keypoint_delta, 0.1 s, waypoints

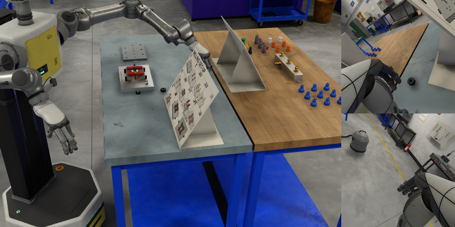R -367 822 1104, 0 100 0, 75 0 -66, 104, tips 9 -10 133, 25 112 135, 6 113 135, -11 113 131. L 156 933 1859, 2 100 -1, -89 2 45, 54, tips 13 -16 134, 26 -91 135, 7 -82 135, -11 -43 71. Base. Camera 1035, 0 54 84, 100 0 0

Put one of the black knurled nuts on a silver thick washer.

R500500500t500500500 L549528450519502503485500489t501496500i500510500m500502500r500500500 B500500500
